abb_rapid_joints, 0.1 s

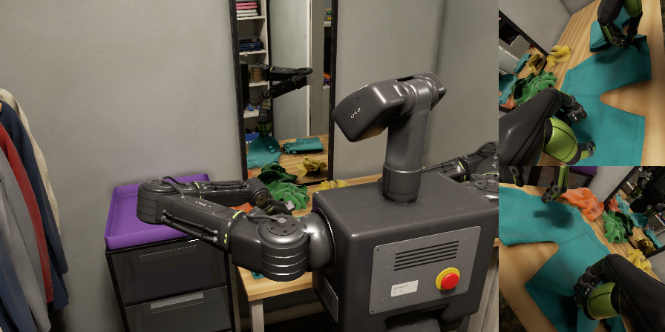R joints 88 51 -108 130 40 -61 72, 409 -124 880, 0 0 -100, 92 38 0, 0, tips 16 44 121, 21 58 125, 4 56 124, -12 53 121, -28 55 110. L joints 96 47 -110 115 70 -39 27, 455 97 902, 0 -1 -100, -65 76 0, 37, tips 15 -21 125, 21 -73 125, 4 -73 125, -12 -74 122, -27 -75 110. Torso joints 404. Base. Camera -518 382 1580, 90 -18 -40, -22 -97 -6
T_ROB_R: MoveAbsJ [88.2,51.2,-107.6,130.4,40.4,-60.5,72.4], vmax, fine, tool0;
T_ROB_R: g_MoveTo 0.0;
T_ROB_R: Set_thumb [15.8,44.5,121.5];
T_ROB_R: Set_index [21.3,57.6,125.0];
T_ROB_R: Set_middle [3.6,55.7,123.8];
T_ROB_R: Set_ring [-12.4,52.9,121.4];
T_ROB_R: Set_little [-27.5,55.2,109.6];
T_ROB_L: MoveAbsJ [95.6,47.2,-109.9,114.5,70.5,-39.2,26.9], vmax, fine, tool0;
T_ROB_L: g_MoveTo 37.4;
T_ROB_L: Set_thumb [14.5,-20.7,124.6];
T_ROB_L: Set_index [20.8,-73.0,125.3];
T_ROB_L: Set_middle [3.9,-73.2,125.3];
T_ROB_L: Set_ring [-12.4,-73.7,121.6];
T_ROB_L: Set_little [-27.2,-75.4,109.6];
Set_torso [404.5];
Set_base [0.0,0.0,0.0];

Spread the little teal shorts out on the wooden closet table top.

T_ROB_R: MoveAbsJ [85.9,50.0,-107.9,129.5,37.6,-60.4,73.7], vmax, fine, tool0;
T_ROB_R: Set_thumb [16.7,51.8,118.6];
T_ROB_R: Set_index [20.1,49.7,121.9];
T_ROB_R: Set_middle [3.7,54.2,123.2];
T_ROB_R: Set_ring [-12.4,53.5,121.4];
T_ROB_R: Set_little [-27.6,55.6,109.6];
T_ROB_L: g_MoveTo 37.7;
T_ROB_L: Set_thumb [14.7,-20.4,124.7];
T_ROB_L: Set_ring [-12.3,-73.8,121.6];
T_ROB_L: Set_little [-27.2,-75.6,109.6];
Set_base [0.0,-0.1,0.0];
